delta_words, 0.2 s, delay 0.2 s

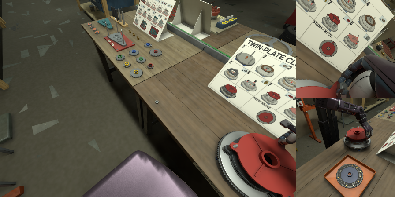R 499 453 127, -1 100 -1, 86 1 51, 10, tips 13 28 104, 20 50 105, 5 52 105, -8 36 47, -18 36 43. Base. Head 50 55. Camera 1427, 0 82 58, 100 0 0

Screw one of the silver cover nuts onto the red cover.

R right 2 down 1 away 1 cw 40 close 10t501511497i499495498m500495498r500499500l501499500 B500500500
